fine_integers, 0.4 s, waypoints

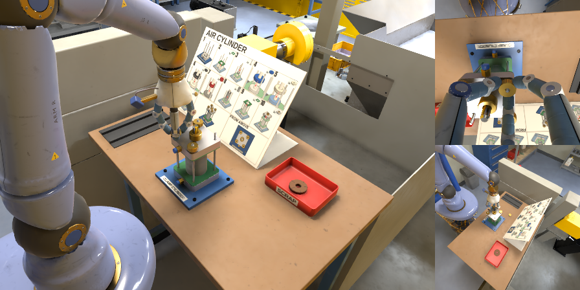R 402 100 162, 0 -1 -100, 63 77 0, 20, tips 0 -19 146, 16 8 146, -15 10 145. Base. Camera 1 -407 646, 57 52 -64, 69 -72 3
40214,9981,16189,10535,29564,-84,2022,0,-1861,14566,1592,811,14556,-1472,1010,14536,0,0,0

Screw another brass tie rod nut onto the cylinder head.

40274,9925,16270,13570,28306,-90,1207,0,-1780,14507,1394,713,14457,-1324,846,14436,2,-1,-1
